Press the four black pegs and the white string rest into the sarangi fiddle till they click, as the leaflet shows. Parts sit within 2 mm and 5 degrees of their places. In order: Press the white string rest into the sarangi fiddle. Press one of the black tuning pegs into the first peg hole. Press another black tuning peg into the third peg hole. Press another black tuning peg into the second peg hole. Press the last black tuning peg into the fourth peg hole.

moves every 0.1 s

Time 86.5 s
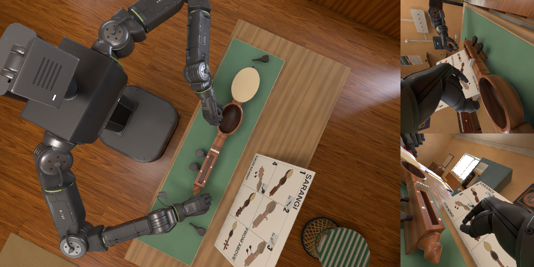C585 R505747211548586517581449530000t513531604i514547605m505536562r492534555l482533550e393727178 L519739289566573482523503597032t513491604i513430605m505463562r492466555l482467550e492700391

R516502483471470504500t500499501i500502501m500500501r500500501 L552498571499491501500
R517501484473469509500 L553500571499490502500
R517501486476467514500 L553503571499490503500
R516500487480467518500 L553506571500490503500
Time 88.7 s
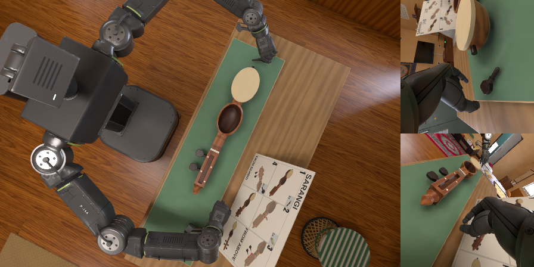C585 R515748201505600498542500591000t513531605i514548606m505537562r492534555l482533550e432708187 L570758355554584505489500599031t513491604i513430605m505463562r492466555l482467550e480699403

hold
hold
R499500499
hold
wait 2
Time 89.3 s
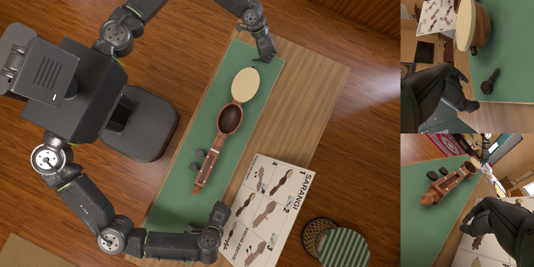C585 R515748200505600498543500591000t513531605i514548606m505537562r492534555l482533550e432708187 L570758354554584505489500599031t513491604i513430605m505463562r492466555l482467550e480699403

L497504499
L496509499
L496517499501499500500
L497523499
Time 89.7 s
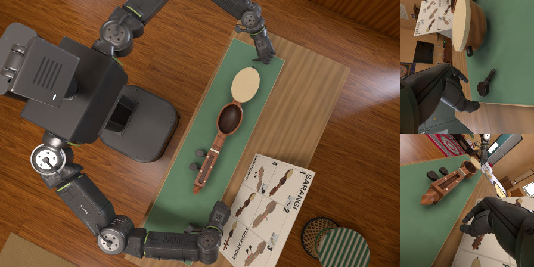C585 R515748200505600498543500591000t513531605i514548606m505537562r492534555l482533550e432708187 L569762354554584506489500599031t513491604i513430605m505463562r492466555l482467550e480700403

L498524499
L499521499t500497500i500503500
L500514499t500495500i500505500
Li500505500
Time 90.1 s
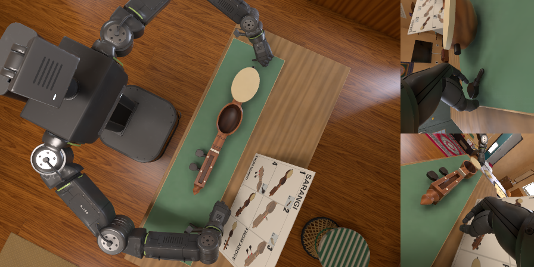C585 R515748200505600498542500591000t513531605i514548606m505537562r492534555l482533550e432708187 L569768354554584507489500599026t513488604i513434605m505463562r492466555l482467550e481701401

Lt500496500i500505500
Lt500496500i500505500
Lt500496500i500505500
L499499500t500496500i500505500
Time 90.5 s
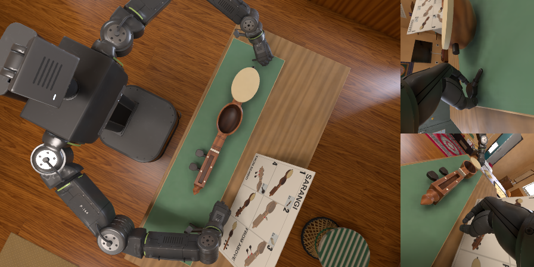C585 R515748200505600498542500591000t513531605i514548606m505537562r492534555l482533550e432708187 L569769354554584507488500599019t513483604i513440605m505463562r492466555l482467550e482702401

Lt500496500i500505500
Lt500496500i500505500
Lt500499500i500502500
Lt500493499i501507498m500500499l500500499
Lt501488497i502512496m500500497r500500498l501500498
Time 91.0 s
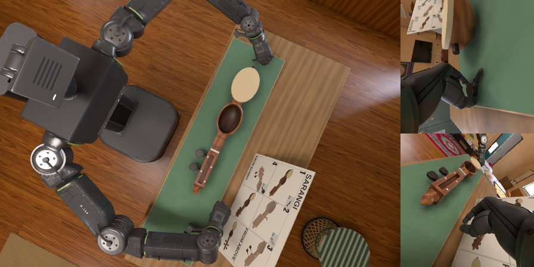C585 R515748200505600498542500591000t513531605i514548606m505537562r492534555l482533550e432708187 L569769354554584507488500599016t513482605i513442605m505463562r492466555l482467550e482702401

L499494499t501486497i502514496
L498487498t501487497i501511497m500500497r500500497l501500498
L496473493499502498500t501492499i501507499m500500497l500500498
L494459487498503497500t501493499i501505499r499500498l500500498
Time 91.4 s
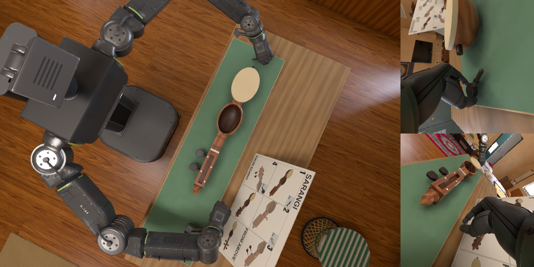C585 R515748200505600498542500591000t513531605i514548606m505537562r492534555l482533550e432709187 L569766353555584506489500599015t513481604i513443605m506463558r492466552l483467547e481701402

L490445476498506495500i501506499m500500497r499500498l500500498
L487437465497508493500
L484436453498509492500t500492498i500508498m500500498r500499498l500499498
L481438444498509493500t500491498i501510498m500499498
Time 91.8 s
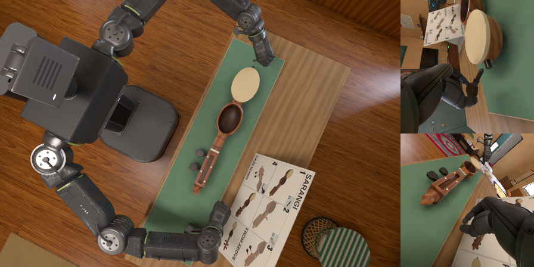C585 R515748200505600498542500591000t513531605i514548606m505537562r492534555l482533550e432708187 L566748344560580500496503600015t513481604i513443605m506463555r492466550l482467545e478698404

L479445437498509493500t500489498i501511497r500499498
Re503500501 L478451432498509494500t501488498i502512497l500499499e516492488
L476458427498510495500t501486497i502514496m500500499r500499499l500499499e522491482
L475463423499510495500r500499499l500499499e528490476
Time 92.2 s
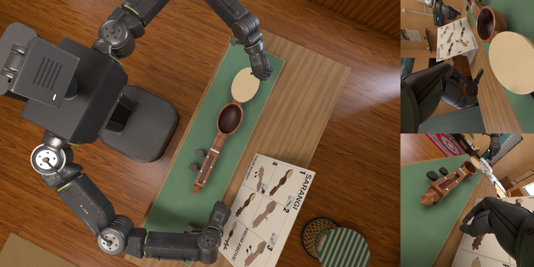C585 R515748200505600498542500591000t513531605i514548606m505537562r492534555l482533550e432708187 L560732323565576493506505600015t513481605i513443605m506462554r492465548l482465544e482696401

L474470420500509496500t501490498i502510498e532490470
L474477419500509497500t500494499i501506499e535490464
L473483418500509498500m500500501r500500501
R498499500 L473488417501509499500i501508498l501501501
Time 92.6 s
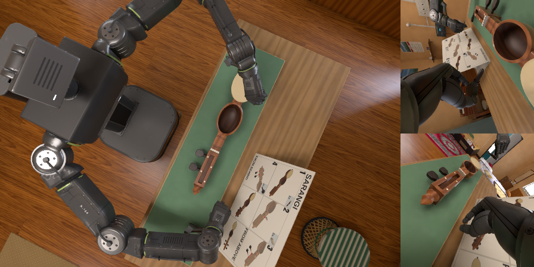C585 R515748200505600498542500591000t513531605i514548606m505537562r492534555l482533550e432709187 L552724298566573486516504599016t513481605i513443606m506462553r492465547l482465543e492693391

L472495417501508500500t501491498i501509498
L472500416502508501500t501490497i501510497r500499499
L472508417502508502500t501488497i501512497m500500499l500499499e532497434
L472514418502509502500t501487497i502513496e528499430
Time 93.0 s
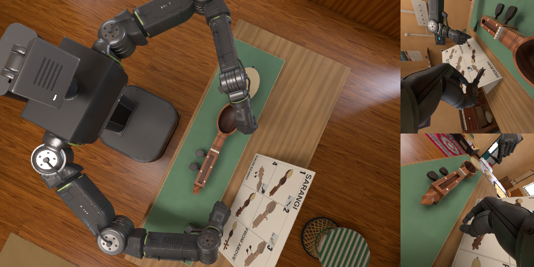C585 R515748200505600498542500591000t513531605i514548606m505537562r492534555l482533550e432709187 L544723272564574482525502597015t513481604i512443605m506462554r492464548l482465544e503691373

L472523421502509503500t501486497i502514496e522502431
L472530424502509504500
L473540429503509506500
L475548435503509507500
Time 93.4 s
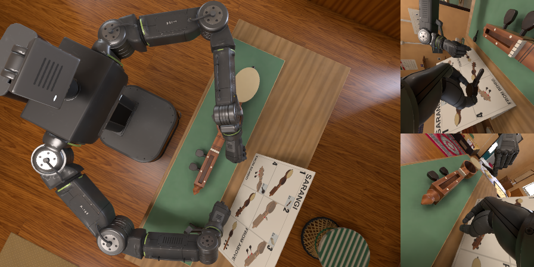C585 R515748200505600498542500591000t513531605i514548606m505537562r492534555l482533550e432709187 L535732247559578479534500594015t513481604i512443605m506462553r492464547l482465543e509692351

L477553446503508507500
L480554457503507506500
L485544471502506505500
L490532483
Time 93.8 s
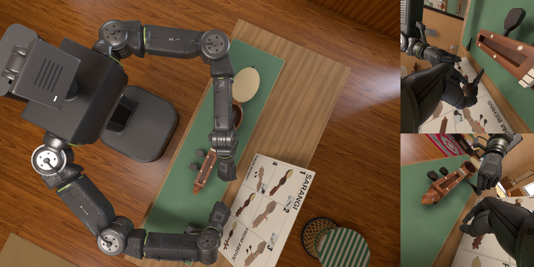C585 R515748200505600498542500591000t513531605i514548606m505537562r492534555l482533550e432709187 L528748231551583478541499591015t513481604i512443605m506462553r492464547l482465543e509700335

L495518492500502502500
Lt501488497i502511497
L499503500t500492499i501507499
Lt500494499i501506499
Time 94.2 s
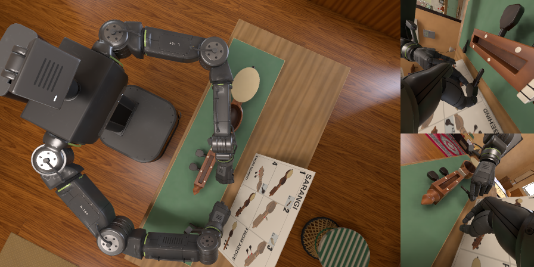C585 R515748200505600498542500591000t513531605i514548606m505537562r492534555l482533550e432709187 L527752229550584477543500590015t513481604i512443605m506462553r492464547l482465543e509703332

Lm500500501r500501501l500501501
hold
Lm500500502
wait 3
L499499502
hold
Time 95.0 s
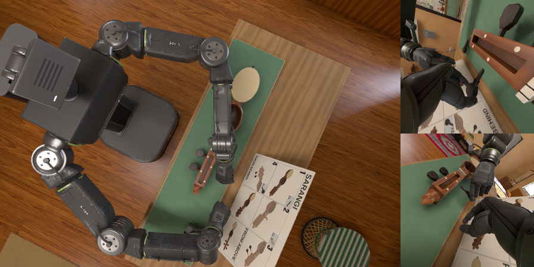C585 R515748200505600498542500591000t513531605i514548606m505537562r492534555l482533550e432709187 L527753229550584477543500590016t513481604i512443606m506462555r492465548l482466544e509703332

L499500503
L499500502
hold
L499499501
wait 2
L499503501500500501500
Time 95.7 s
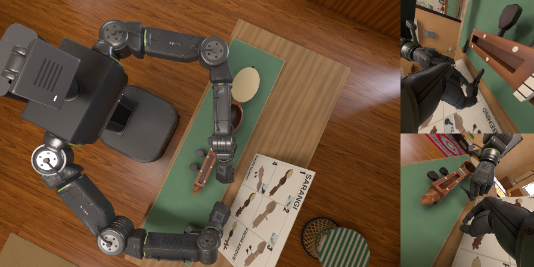C585 R515748200505600498542500591000t513531605i514548606m505537562r492534555l482533550e432709187 L527753229550584477543500590016t513481604i512443606m506462555r492465548l482466544e509703333

L498508501501500502500
L496515502502501503500e499504494
L495520503502501504500
L493520504
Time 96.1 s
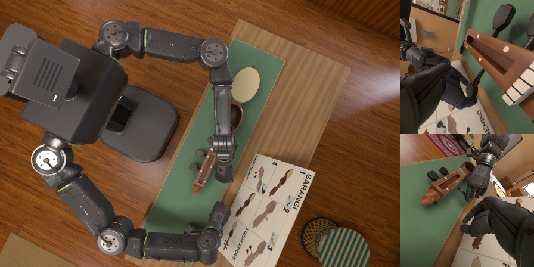C585 R515748200505600498542500591000t513531605i514548606m505537562r492534555l482533550e432709187 L527758230547586478543500590016t513481604i512443606m506462555r492465548l482466544e509704332

L491516505501500503500
L489510505
L488505506
L489501505
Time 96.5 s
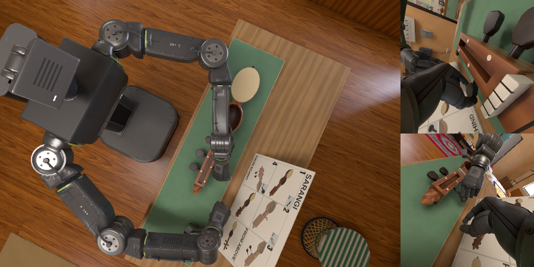C585 R515748200505600498542500591000t513531605i514548606m505537562r492534555l482533550e432709187 L523761231545587479543500590016t513481604i512443606m506462555r492465548l482466544e509706333

L490500505
hold
hold
hold
Lt501493499i501508498r500500501
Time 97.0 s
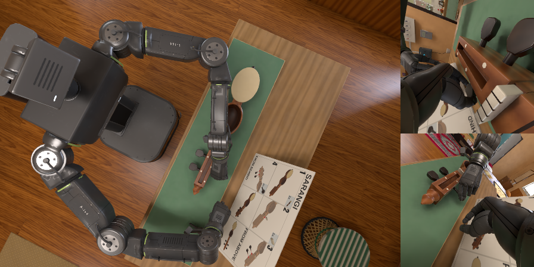C585 R515748200505600498542500591000t513531605i514548606m505537562r492534555l482533550e432708187 L522761232545587479543500590016t512481604i512443606m506462555r492465548l482466544e509706334

hold
Lt502493499
Li501506499
Lt501492498i501508498r500500499
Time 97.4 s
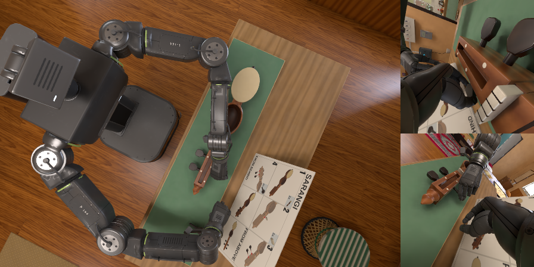C585 R515748200505600498542500591000t513531605i514548606m505537562r492534555l482533550e432708187 L522761232545587479543500590016t513481604i512443605m506462555r492465549l482466544e509706334

L498499501t501493499i501507499m500500499
Lt500498500i500502500m500500499r499500500
Lt500501500i500499500m500500501r500500501
L499499501t500501500m500500501
Lt500502500i500498500
Lt500503500i500498500
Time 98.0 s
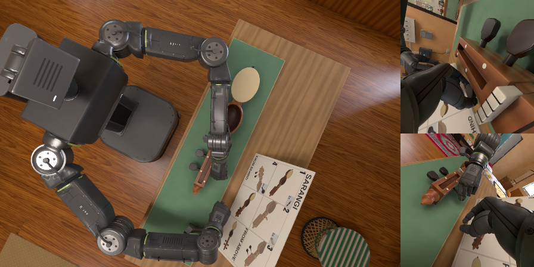C585 R515748200505600498542500591000t513531605i514548606m505537562r492534555l482533550e432708187 L522761232545587479543500590019t512483605i512440606m506462555r492465549l482466544e509706334

Lt500505500i500494500m500500501r500500501l500500501
Lt500508500i500490500m500501504r500500502l500500502
Lt501506500m500500504l500500503
Lt501503500m500500504r500500502
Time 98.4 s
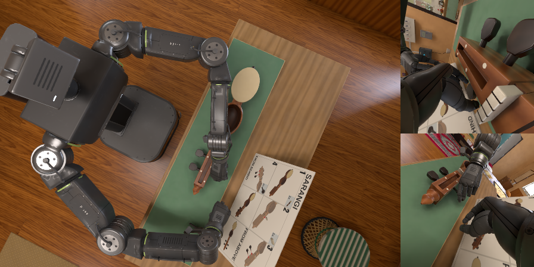C585 R515748200505600498542500591000t513531605i514548606m505537562r492534555l482533550e432708187 L522761232545587479543500590031t512491605i512431606m506463559r492465551l481466546e509706334

Lm500500503l501502503
Lm500501503r500500502l501501503
L499499501
L499497501r500500502l500500501
L498493501
L496485502499499500500
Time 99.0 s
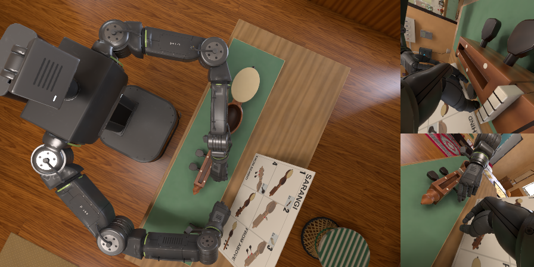C585 R515748200505600498542500591000t513531605i514548606m505537562r492534555l482533550e432708187 L522761232545587479543500590031t513491605i512430606m506464562r492465554l482467550e509706334

L494478504496498500500r500501501
L493473507490495502500
L494471510482491504500
L494473512475486507500
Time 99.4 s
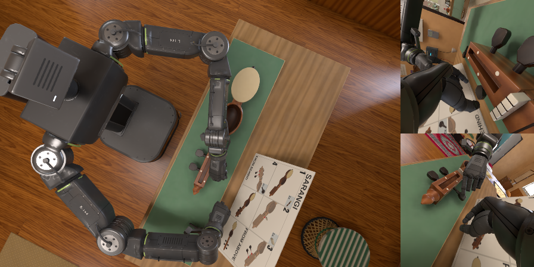C585 R515748200505600498542500591000t513531605i514548606m505537562r492534555l482533550e432708187 L520753233545585473539508592031t513491605i512430606m506464562r492466555l482467550e509705339

L494476514469483510500t500497500i501502500
L495478517467481514500t500495500i501504500
L496479520467480518500
L497481523469479522500t500496500i500505500
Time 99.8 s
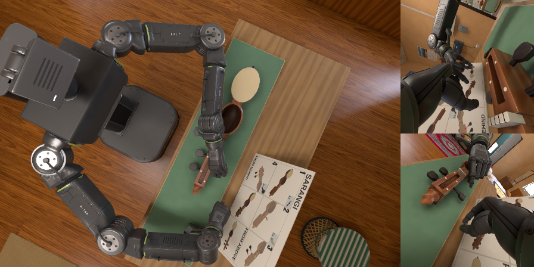C585 R515748200505600498542500591000t513531605i514548606m505537562r492534555l482533550e432708187 L518746237540579454518542589026t513487605i513434606m506464562r492466555l482467550e505719352

L498483525472479525500t500496500i500505500
L499487527475479528500t500496500i500506500
L499489528478480531500t500496500i500506500
L499493528482480534500t500496500i500506500
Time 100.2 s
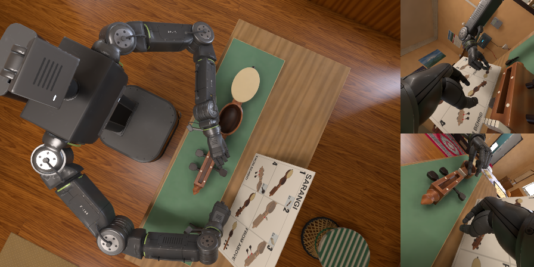C585 R515748200505600498542500591000t513531605i514548606m505537562r492534555l482533550e432708187 L517741244529575440483565574018t513483605i513440606m506464562r492466555l482467550e496736361

L499496528486481536500t500496500i500506500
R500501503 L498500527490482538500t500495500i500507500
R503502508500500499500e503496502 L499504526494482539500t499495500i500507500
R511507520499500497500e508498506 L499509523498483540500t499495500i500507500
